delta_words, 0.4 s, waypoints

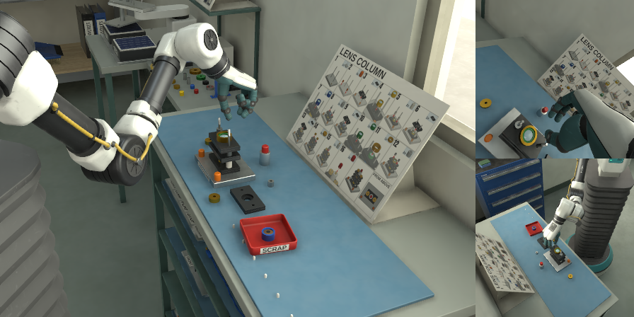R 1 553 1152, 0 100 0, 85 0 53, 21, tips 15 29 124, 24 65 126, 6 65 125, -10 40 66, -21 40 60. Base. Camera 1593, 1 51 86, 100 -1 0

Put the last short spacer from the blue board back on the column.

R right 66 down 41 near 53 ccw 2 open 1t500500500i500499500r500500499l500499500 B500500500
